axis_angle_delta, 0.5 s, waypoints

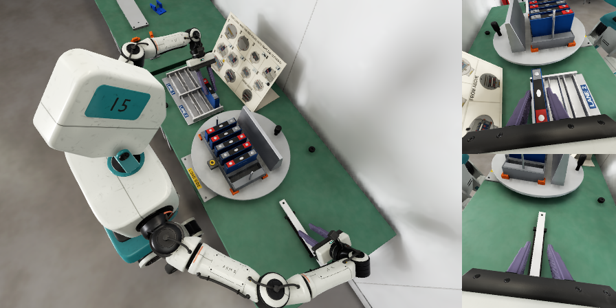R 495 -476 72, 7 57 -82, 99 -11 0, 44. L 562 311 87, -7 -64 -76, -99 11 0, 40. Base. Camera 106 -384 1096, 30 31 -90, 81 -59 6

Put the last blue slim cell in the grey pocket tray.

right position: 0.0 0.0 0.0
left position: 0.0 0.0 0.0; rotation: 0.86 -0.42 0.29 0.1; gripper: 0.0
base: 0.0 0.0 0.0
